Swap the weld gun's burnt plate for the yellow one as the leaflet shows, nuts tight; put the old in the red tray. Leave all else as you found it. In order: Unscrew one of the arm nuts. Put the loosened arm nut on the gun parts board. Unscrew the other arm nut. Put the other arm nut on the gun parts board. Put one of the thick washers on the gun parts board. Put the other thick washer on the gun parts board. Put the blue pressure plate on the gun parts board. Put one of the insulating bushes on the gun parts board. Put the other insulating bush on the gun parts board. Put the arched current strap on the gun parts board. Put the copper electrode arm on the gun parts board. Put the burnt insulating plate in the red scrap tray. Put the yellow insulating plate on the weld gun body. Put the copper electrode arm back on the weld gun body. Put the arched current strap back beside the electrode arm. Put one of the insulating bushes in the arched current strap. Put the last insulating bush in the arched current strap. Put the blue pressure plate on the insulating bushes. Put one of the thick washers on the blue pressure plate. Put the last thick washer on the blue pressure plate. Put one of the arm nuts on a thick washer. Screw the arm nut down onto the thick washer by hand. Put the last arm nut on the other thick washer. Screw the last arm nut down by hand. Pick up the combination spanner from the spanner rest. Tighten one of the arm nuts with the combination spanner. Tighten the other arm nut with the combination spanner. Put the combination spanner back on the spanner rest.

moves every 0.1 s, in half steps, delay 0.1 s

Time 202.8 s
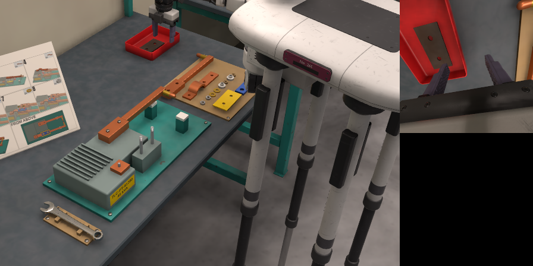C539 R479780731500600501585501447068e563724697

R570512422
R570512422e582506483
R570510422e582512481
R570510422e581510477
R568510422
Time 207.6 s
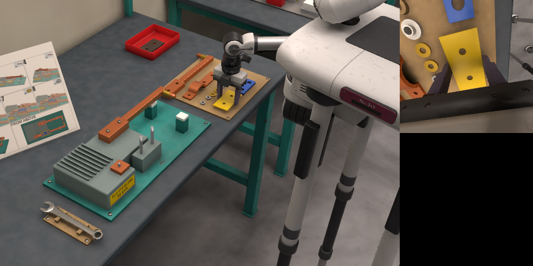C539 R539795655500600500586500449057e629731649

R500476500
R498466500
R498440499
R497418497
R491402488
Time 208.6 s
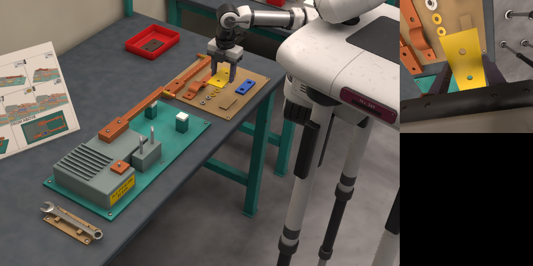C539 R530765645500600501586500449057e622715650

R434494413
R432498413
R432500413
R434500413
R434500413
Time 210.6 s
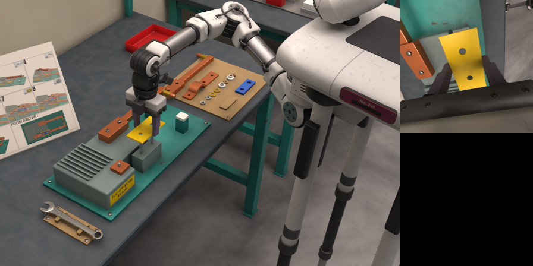C539 R473764571500600500585500447057e534704637

hold
hold
hold
R499500502
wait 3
R500506502500502500500
R501512504
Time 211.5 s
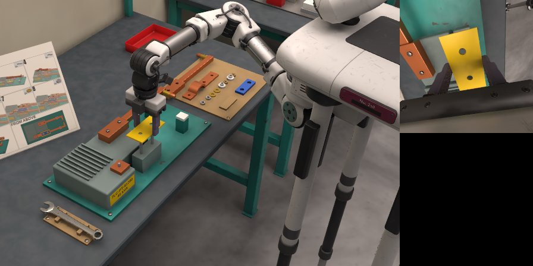C539 R473764571500600500585500447057e534704638

R501514504500502500500
R500514502
hold
hold
hold
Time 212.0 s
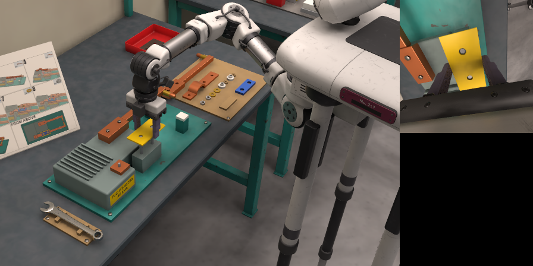C539 R473767572500600500584500446057e534706638

R500506500
R502516501
R502536501
R500552502
R500560500
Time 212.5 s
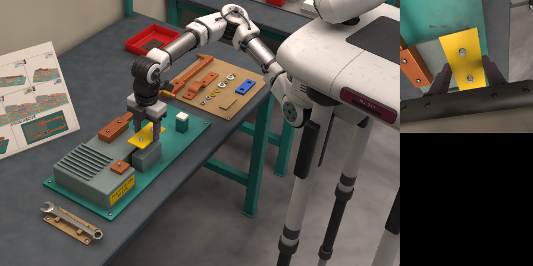C539 R474772572500600500584500446057e534707639

R500554500
R500540500
R500524500
R500510500
R500504500
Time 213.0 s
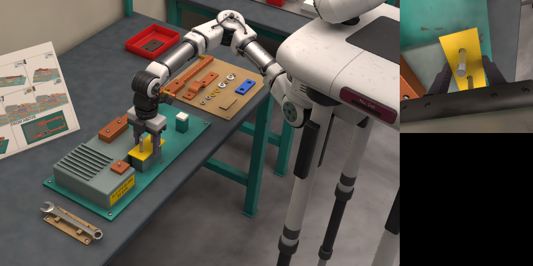C539 R473782572500600500584500446057e532712640

R500502500500500500500
hold
R500502500500500500513
hold
hold
hold
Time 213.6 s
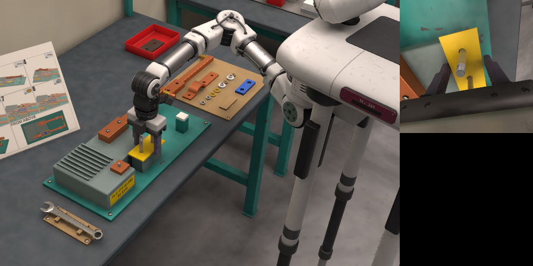C539 R474782572500600500584500446069e532712639

R500500500
R500488500
R500470500
R500450500
R500434500
R500428500
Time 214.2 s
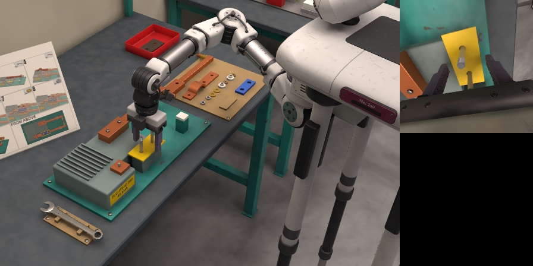C539 R474777572500600500584500446070e533710639

R501430504500500500470
R507448529
R514466558
R521486588
R524498599
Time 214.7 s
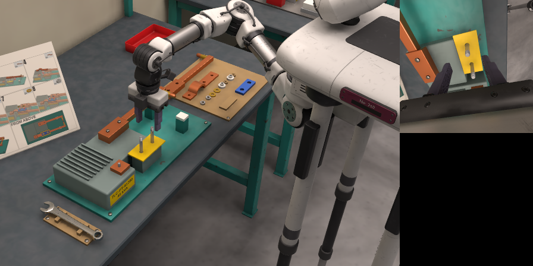C539 R475762578500600500584500446050e539703641

R525506605
R525506607
R525504607
R525504607
R525504605
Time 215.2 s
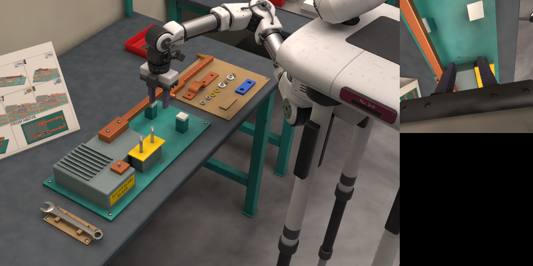C539 R481762604500600500584500446040e558707651

R525504605
R525504605
R525504607
R525504607
R525504605
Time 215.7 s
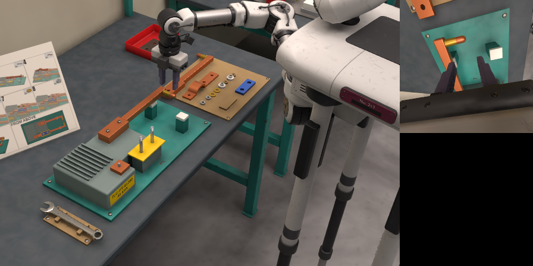C539 R488763631500600500584500446040e574711656

R525504605
R525504607
R525504607
R525504605
R525506605
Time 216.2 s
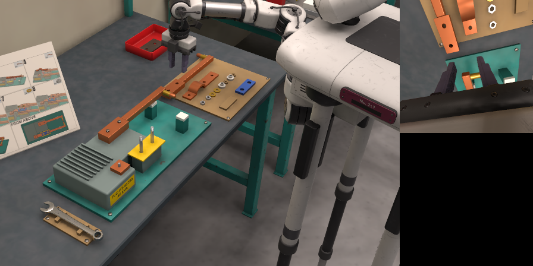C539 R494764658500600500584500446040e584714658

R524512603502498501500
R523530597
R521550590
R516574566
R511586545
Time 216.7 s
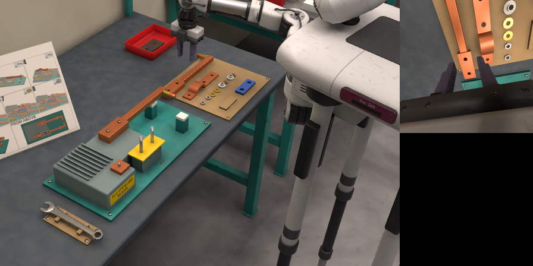C539 R501771684500600500585500447040e587719659

R505576521
R502552508
R500524502
hold
R500500500
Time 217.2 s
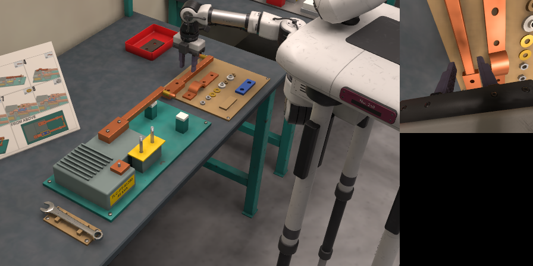C539 R502786690500600500585500447040e588727660

hold
R498502500
R498506500
R498514500
R500526502
R501534504500502498500
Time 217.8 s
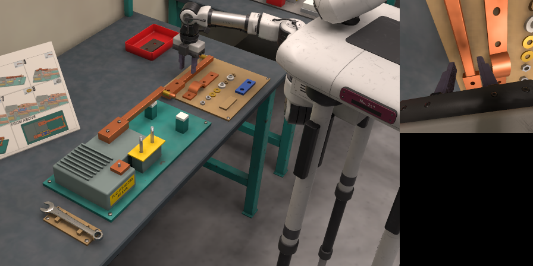C539 R502788690500600500585500447040e587728660

R501536504
R500534500
R502526500
R500518500
hold
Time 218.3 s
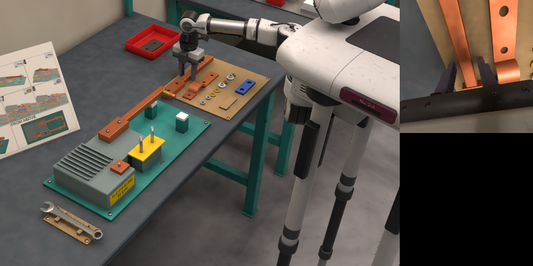C539 R502796690501600500584499446040e587732660

R500504500
hold
R502500500500500500460
R500500500
hold
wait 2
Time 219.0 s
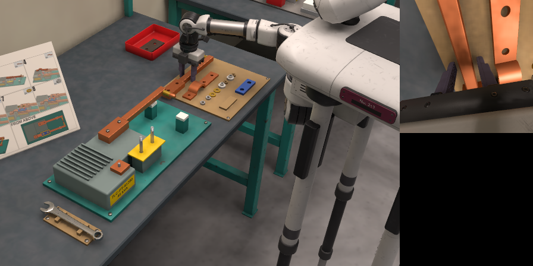C539 R502797690500600500584500446032e587732660

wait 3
R500496500
R500488500
R500474500
R500454500
R498428500
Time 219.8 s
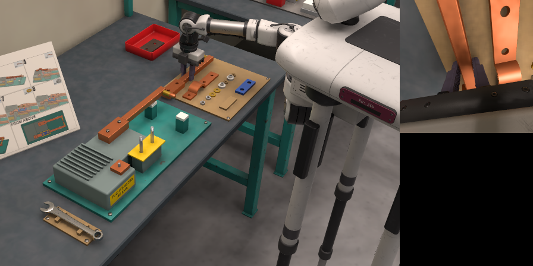C539 R502797690501600499584499446024e587732660

R500398498
R500386498500500502500
R500380498
R499386486
R494396465
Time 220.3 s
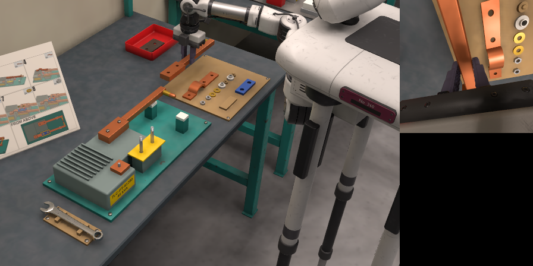C539 R502776691500600499584499446024e587721659

R491422436
R487454413500498500500
R486480396
R482490391e500500500
R482490391e494498499
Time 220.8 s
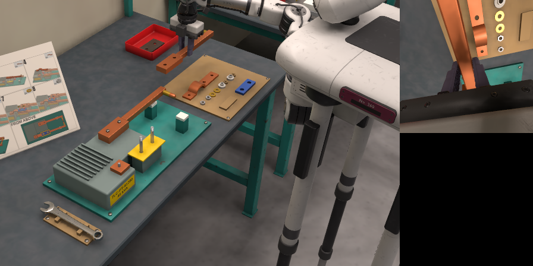C539 R499761674500600500584500446024e587713657

R482490391e487494499
R484490391e485490497
R484490389e479488497
R484490391e470486495
R482488391e464484494
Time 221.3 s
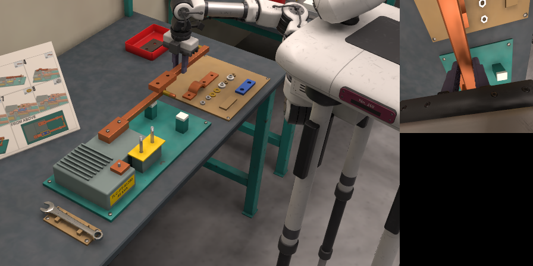C539 R495761646500600500584500446024e584712657

R482488391e457484492
R482488389e453482491
R484490389e445480486
R484490391e441484485
R485490393e438484482
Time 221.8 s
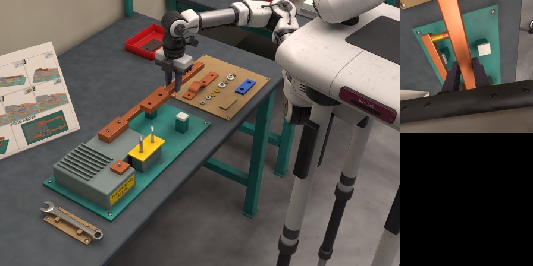C539 R490761619500600500584500446024e573708655

R483490393e435480476
R486488407e441482477
R490488431e457488482
R495488462e474490488
R499490486e490494494
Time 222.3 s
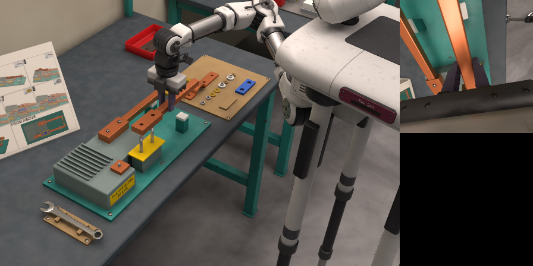C539 R487761594500600500584500446024e558704650

Re500496498
hold
R502488500500500500500
R502490500
R502494500
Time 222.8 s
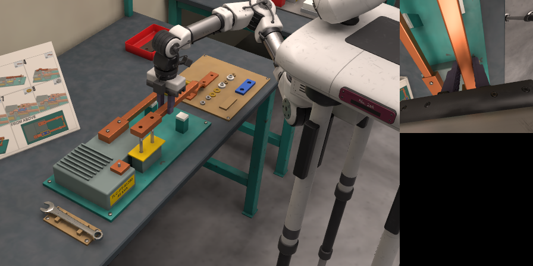C539 R486761593500600500585500447024e556704650

R502502500
R500508500
R500508498
R500506498
R502508500
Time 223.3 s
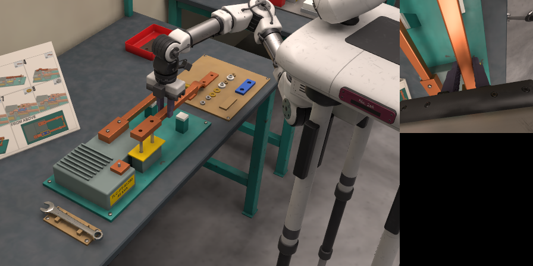C539 R486765592500600500585500447024e556706650

R502510501
R502510500
R502506500
R502502500
hold
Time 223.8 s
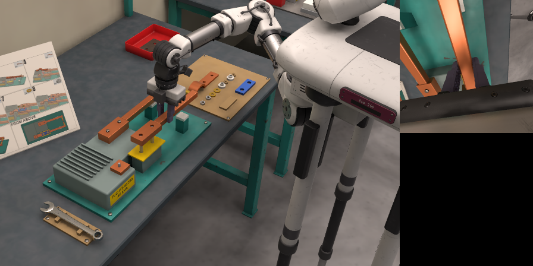C539 R486770592499600500585500447024e556708651

R500490500
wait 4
R502486500
hold
hold
hold
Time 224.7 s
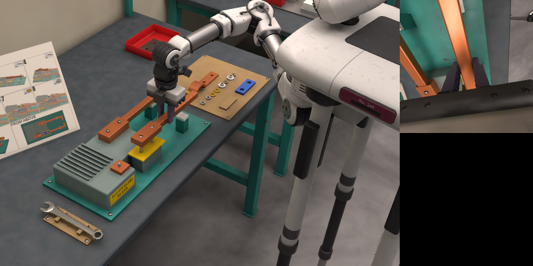C539 R486770592500600500585500447024e556708651

R501494498502500500500
R501500498503500497500
R501510498
R500518500502500500500
R502522500
R502520500
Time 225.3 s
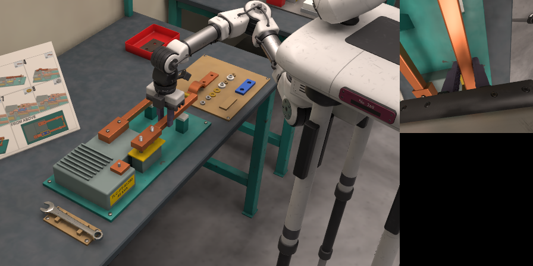C539 R486774592501600502585500447024e554709650

R502514500
R502508500
R502500500
hold
hold
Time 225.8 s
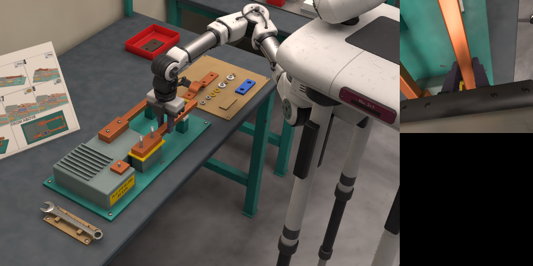C539 R487780592501600502585500447024e553712651

R502502500500500500516
hold
hold
hold
hold
hold
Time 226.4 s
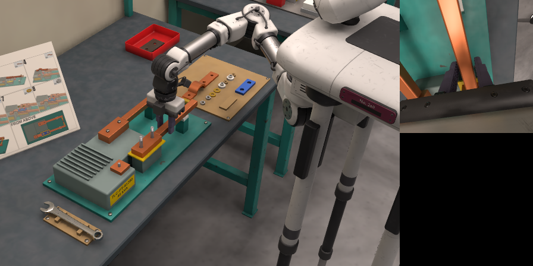C539 R487780592501600502585500447038e553712651

R500494500
R500482500
R500466500
R500448500498500500500
R500438500
